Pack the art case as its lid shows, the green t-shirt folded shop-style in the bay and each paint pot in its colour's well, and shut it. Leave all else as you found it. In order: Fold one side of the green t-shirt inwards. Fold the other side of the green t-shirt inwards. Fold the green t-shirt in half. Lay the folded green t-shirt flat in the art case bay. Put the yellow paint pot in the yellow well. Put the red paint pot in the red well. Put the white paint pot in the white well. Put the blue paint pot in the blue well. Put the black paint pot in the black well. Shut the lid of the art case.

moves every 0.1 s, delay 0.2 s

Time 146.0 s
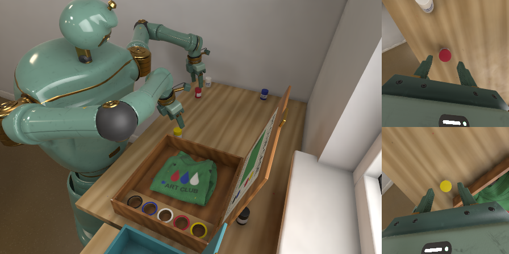C539 R487646439524595519560501420059e457583359 L509648524512599507550500413059e440591556

R499511499 L500509501
R499511500 L500510501499500500497
R499512500 L500510501499500500507
R500512500 L500510501
R500512500 L500509501
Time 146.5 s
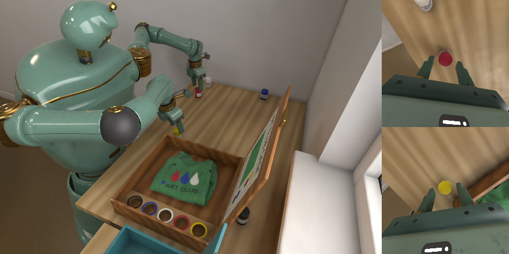C539 R487654439524595518560500420052e458587359 L510655524511599506550500413053e441593556

R500511500500501500503 L501508501
R499507500 L501505501
R499502500500500500495 L500502500500500500503
L499499500
R500499500500500500460 L499499500500500500460
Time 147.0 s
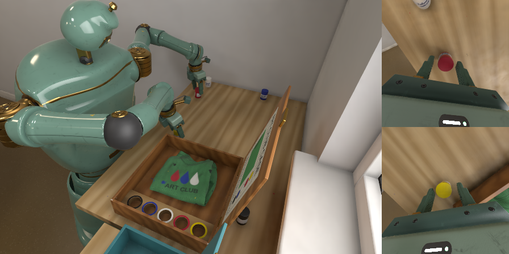C539 R487658439524595518560500420055e459590360 L510658525511599506550500413056e441594557

R500499500500500500460 L499499500500499500460
R500499500500500500490 L500500500500499500460
R499499500500500500490 L500499500500500500490e500504501
R499499500500500500490 L500499500500501500490
L499500500500500500490
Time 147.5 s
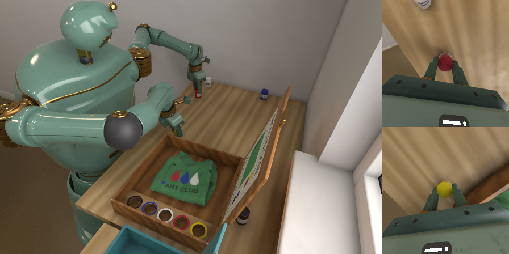C539 R487658439524596518560500420034e459589360 L510658525511599507551500414033e441595557

R500500500 L499500500
hold
hold
hold
hold
R500487500500501500500 L500492500500501499500
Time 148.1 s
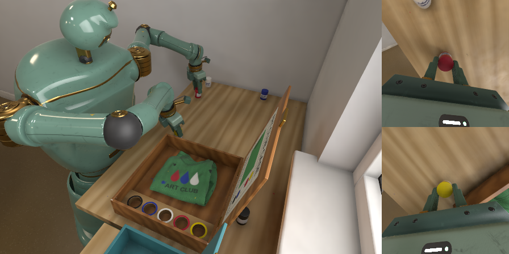C539 R487658439524596518560500420034e459589360 L510658525511599507551500414033e441595557

R500474500500503500500 L500485500
R499469499500504500500 L500482499500501500500
R499471499500503500500 L501482498500502500500
R501474499500503500500 L501483498
R502477500500504500500 L500485499500501500500e501497500
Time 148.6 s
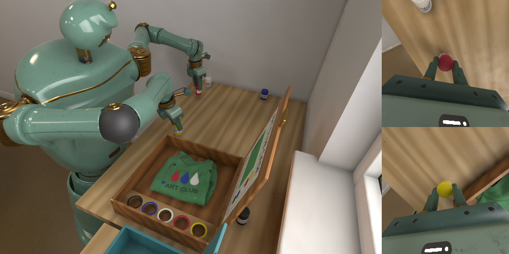C539 R487646438524595517556500417034e457582359 L510651524512599506548500413033e441592557

R501482500500504499500 L501487499500502500500
R500487500500504499500 L502488498
R502492496500508500500 L501490498500501500500
R503495493500512500500 L501491498500502500500
R504495488500514500500 L501492497500505500500
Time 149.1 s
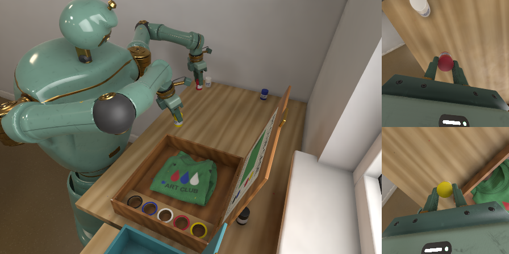C539 R488637437527595514545500411034e456577360 L511644523512599506546500411033e442590556

R504495483500515500500 L501493495500507500500
R505496477500515500500 L502494491500508500500
R506497472500514500500 L502495488500508500500
R507497469500514500500 L502495485500508500500e511502500
R507498466499515500500 L502496483500508500500
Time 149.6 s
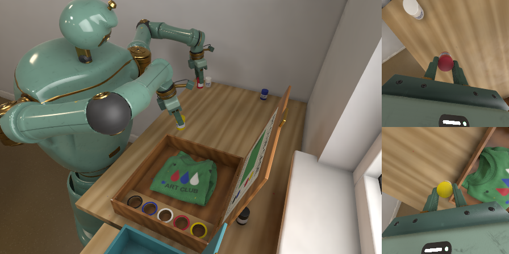C539 R492636425530595506519501402034e454574354 L512641519513599504533500406033e444589557

R508498464499515500500 L503496480500508500500
R508497463500514500500 L504496478500508500500
R507497463500514500500 L505496477500508500500
R506498463499515500500 L505496476500508500500
R506498463499515500500 L504496475500508500500
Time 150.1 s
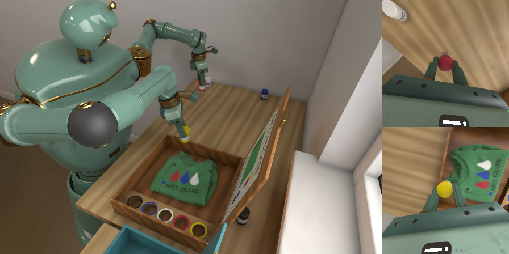C539 R496635406530595498492500400034e449573343 L515639507513599503519500402033e454589556

R507498464500514500500 L504496475499508500500e525504496
R506499466500514500500 L504496474499508500500
R505499468500515500500 L504497473500508500500
R505500469499514500500 L503498474500508500500
R505501469499512500500 L502498474500508499500
